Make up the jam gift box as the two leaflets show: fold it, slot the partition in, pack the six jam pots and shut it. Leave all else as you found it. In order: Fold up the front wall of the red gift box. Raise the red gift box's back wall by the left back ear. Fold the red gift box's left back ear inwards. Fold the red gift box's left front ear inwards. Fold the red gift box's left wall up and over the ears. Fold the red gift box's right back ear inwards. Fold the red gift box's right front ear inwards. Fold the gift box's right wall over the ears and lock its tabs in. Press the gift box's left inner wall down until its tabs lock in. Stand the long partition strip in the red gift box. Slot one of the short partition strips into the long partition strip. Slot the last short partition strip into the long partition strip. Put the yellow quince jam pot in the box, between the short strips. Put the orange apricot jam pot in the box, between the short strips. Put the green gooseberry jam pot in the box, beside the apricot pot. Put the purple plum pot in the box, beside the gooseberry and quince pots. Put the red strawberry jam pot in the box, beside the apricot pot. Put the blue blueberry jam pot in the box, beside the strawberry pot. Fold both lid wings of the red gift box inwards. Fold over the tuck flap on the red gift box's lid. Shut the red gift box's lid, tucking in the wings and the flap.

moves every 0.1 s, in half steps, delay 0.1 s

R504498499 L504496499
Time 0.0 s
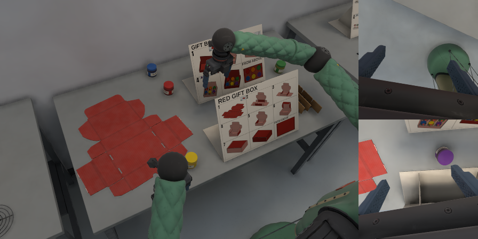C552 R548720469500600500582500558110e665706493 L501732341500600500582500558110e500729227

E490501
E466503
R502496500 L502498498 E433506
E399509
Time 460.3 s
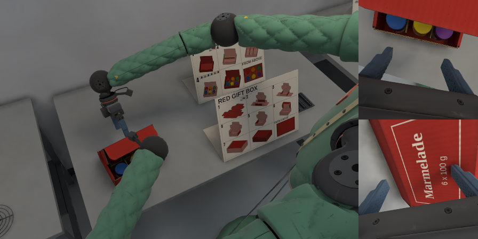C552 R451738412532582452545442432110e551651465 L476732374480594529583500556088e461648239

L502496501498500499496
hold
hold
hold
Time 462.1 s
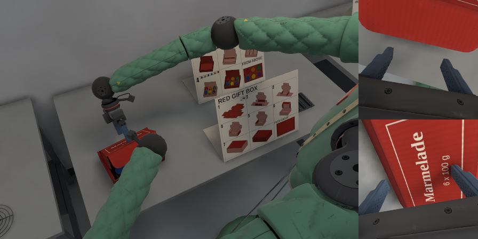C552 R453743408532582452545443432110e551653464 L475732374481594529583500556084e461648240

R506508496
R508508497
R508508497
R508510497
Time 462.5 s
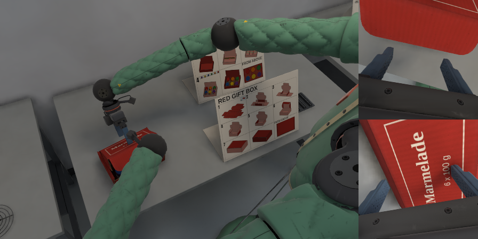C552 R454745407532582452545443432110e552655464 L475732374481594529583500556084e461648240

R506510496
R506510496
R505510498
R505510498
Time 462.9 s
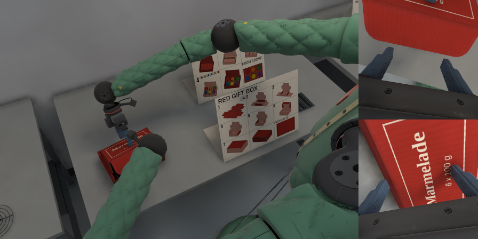C552 R455747406532582452545442432110e552656463 L475732374481594529583500556084e461648240

R505508498
R506508496
hold
hold
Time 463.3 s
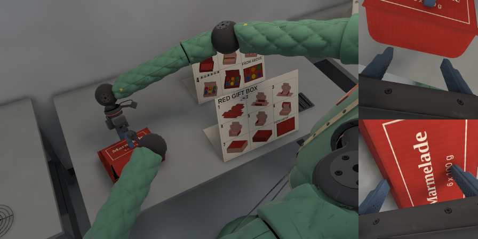C552 R455749405532582452545443432110e552657462 L475732374481594529583500556084e461648240

hold
L502510501e495502513
L500524504
L499534508
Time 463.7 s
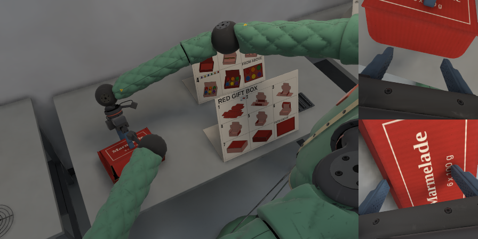C552 R455749405532582453545443432110e552657463 L475735375481594529583500556084e461649241

L498536510
L498534510
L498526510
L499520508
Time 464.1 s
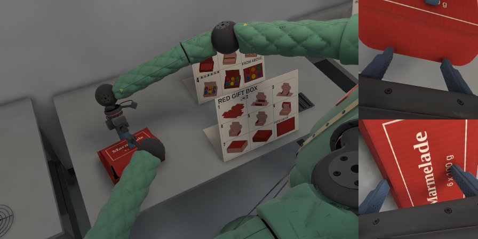C552 R455749405532582453545443432110e552657463 L474743377481594529583500556084e461653244

L497512507
L496508509
L493508512
L492506514
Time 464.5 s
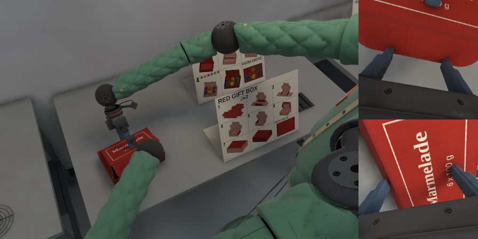C552 R455749405532582453545443431110e552657463 L472745379481594529583500556084e461654246

L493504517
L493502517
L494502515
L495500513
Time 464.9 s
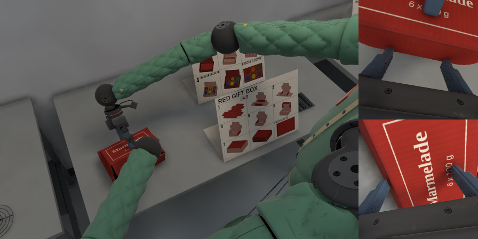C552 R455749405532582453545443432110e552657463 L471747382481594528583500556084e461655248

L495498511
L496498509e494498519
L496500509
L499498508
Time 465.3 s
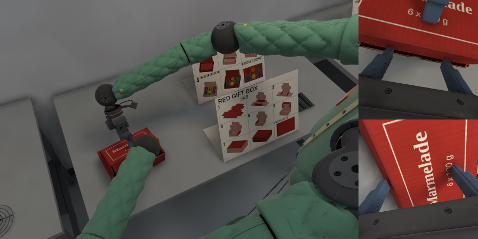C552 R455749405532582453545443432110e552657463 L469747383481594528583500556084e460655250

L501498507
hold
L500496504
hold
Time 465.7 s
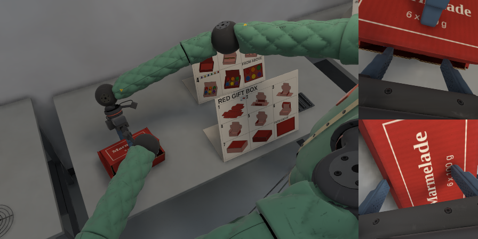C552 R455749405532582453545443432110e552657463 L469747384481594528583500556084e460655251

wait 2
L502498501
R503500499502500501500 L503500499
R503500499503500503500 L503502497500498500500
R503500499507500505500 L503502497
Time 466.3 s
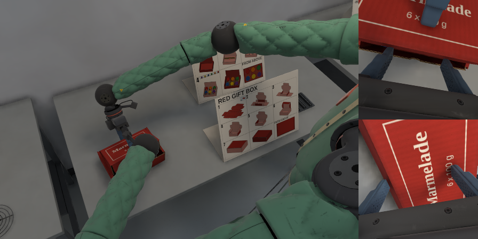C552 R455750405532582453546443431110e552657463 L469747384481594528583500556084e460655251

R504500502507500505500 L503504497
R504502500507500505500 L503504497
R504502500508500506500 L506506496
R504502500508500506500 L506506496
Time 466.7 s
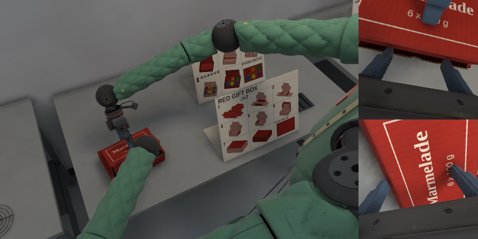C552 R455750405529585457547448429110e552655464 L469749383481594528583500556084e460656250

R504502500508500506500 L505506498
R504502500508500506500 L505504498
R504502500508500506500 L505506498
R504502500508500506500 L503506497
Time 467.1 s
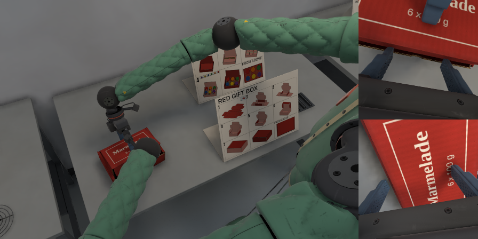C552 R455751405525589462549454426110e553654466 L470751382481594528583500556084e461657250

R504500500507500505500 L503504499
hold
hold
L504498500
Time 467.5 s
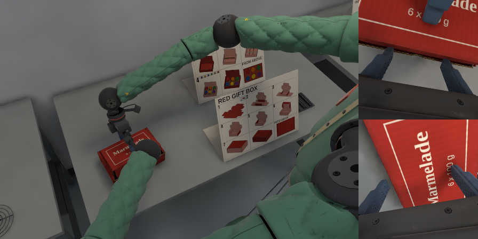C552 R455751405523591465550458424110e553653466 L470752382481594528583500556084e461657250

L509494495
L513488486
L518482477
L523476471
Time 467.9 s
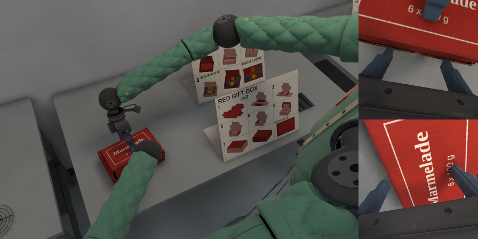C552 R455752405523591465550458424110e553653466 L472751380481594528583500556084e462656247

L526466463
L529456462
L529448462e500468470
L527448468
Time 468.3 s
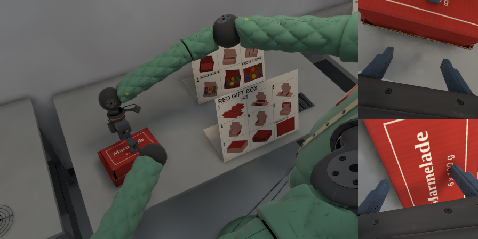C552 R455751405523591465550458424110e553653466 L477743372481594528583500556084e463651239

L519450476
L513456484
L509464489
L509476495
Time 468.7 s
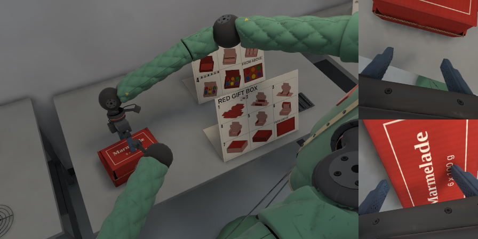C552 R455751405523591465550458424110e553653466 L480733367481594528583500556084e463646234

L505486498
hold
hold
R503498499502500501500
R503500499506500502500
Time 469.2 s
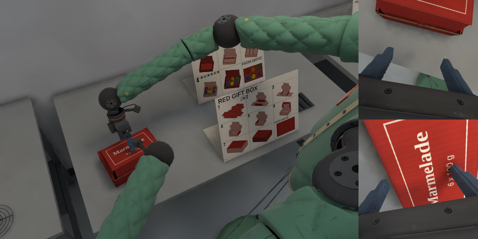C552 R455751405523591465550458424110e553653466 L481731367481594528583500556084e463646233

R502502496510500507500
R502504496513500510500
R503506497513500510500
R504506500515500511500
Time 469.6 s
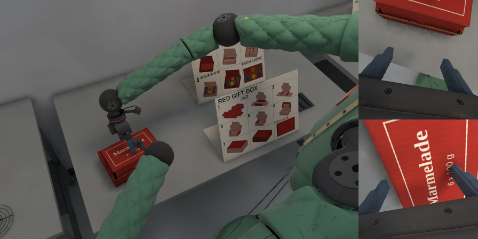C552 R455752404519594472552466422110e552651467 L481731367481594528583500556084e463646233

R504506500515500511500
R504506500515500511500
R504506500515500511500
R504506500516500509500
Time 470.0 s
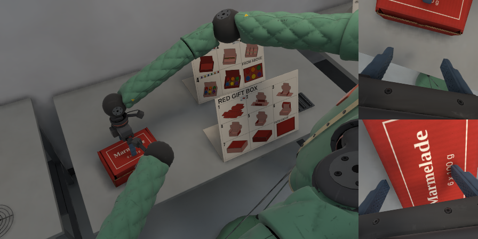C552 R455754404512598482554478419110e552647468 L481731367481594528583500556084e463646233

R503506499514500508500
R502504501510500507500
R504500502508500506500
R504500502508500506500
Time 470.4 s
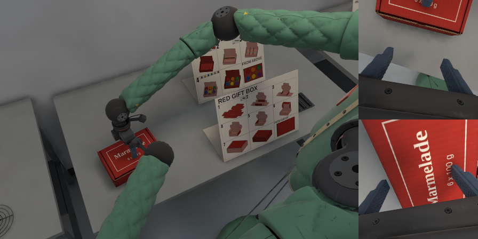C552 R455756404507599491555488417110e550645468 L481731367481594528583500556084e463646233

R504502502507500505500
hold
hold
R504494502
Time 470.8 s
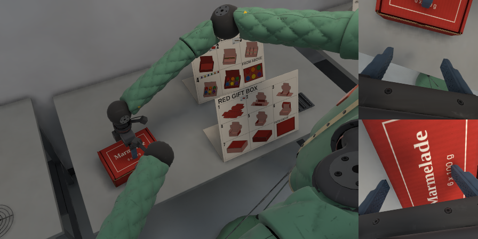C552 R455756404504600494555493417110e550644468 L481731367481594528583500556084e463646233

R502486501
R502474501e489488491
R501468503
R501474503
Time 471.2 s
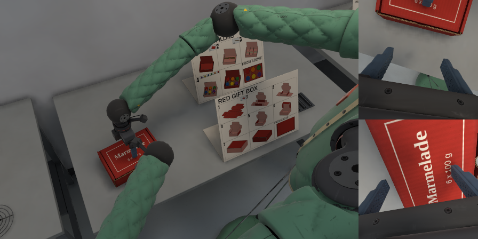C552 R455752405504600494555493417110e550641469 L481731367481594528583500556084e463645233

R502490501
hold
hold
hold
hold
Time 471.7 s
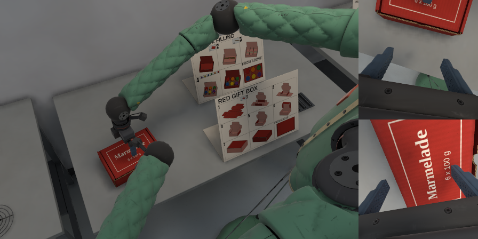C552 R455751405504600494555493417110e550640469 L481731367481594528583500556084e463646233

R504488502 L501492498
R506478502 L498488495500500500503
R504468502 L496484494
R503460499 L492480492500500500507
R503448499 L491476492
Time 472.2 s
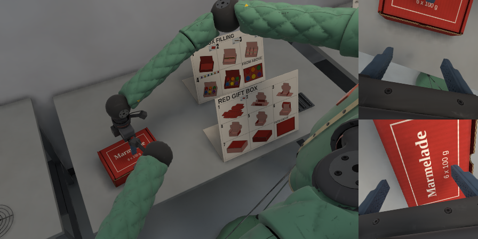C552 R455747405504600494555493417110e550637471 L479729366481594528583500556091e464643231

R503436499 L487472490499500502506
R506426501 L485468489
R509420504 L484468487500500500505
R517418507 L482466486
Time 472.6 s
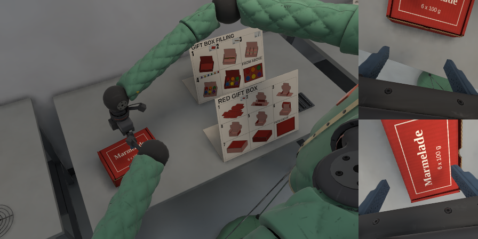C552 R456733405504600494555493417110e551628475 L476723363480594528583500556102e464639228

R522418509 L478466484500500500504
R525426513 L480466485
R525438513 L486470487
R522450516 L487476490
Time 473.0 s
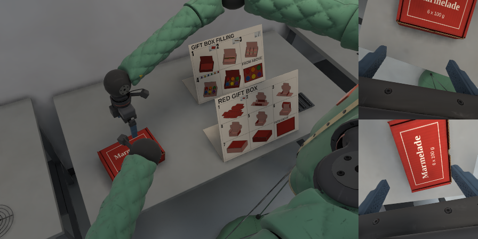C552 R460717407504600494555493417110e556619482 L471717360481594528583500556106e466634223

R519460512 L490482493500500500504
R518472510 L493486495
R514478508 L495488496
R509486504
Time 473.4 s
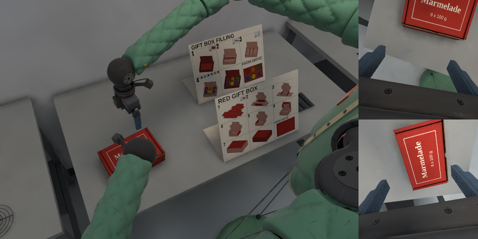C552 R463710410504600494555493417110e558615485 L469713358481594528583500556110e466632221

hold
hold
hold
R504498500
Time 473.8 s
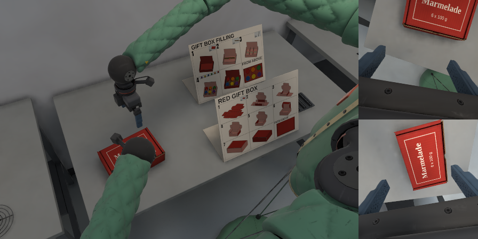C552 R463709410504600494555493417110e559615485 L468713358481594528583500556110e466632221

hold
hold
hold
hold
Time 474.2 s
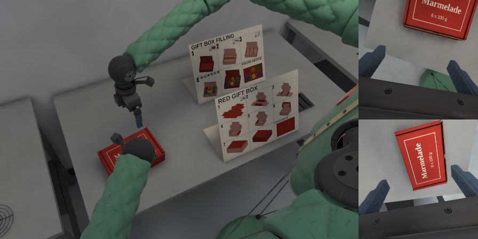C552 R463709410504600494555493417110e559615485 L468713358481594528583500556110e466632221

hold
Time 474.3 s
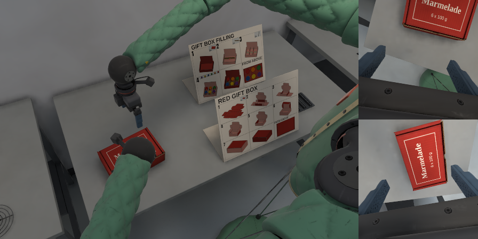C552 R463709410504600494555493417110e559615485 L468713358481594528583500556110e466632221

hold
hold
hold
hold
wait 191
done
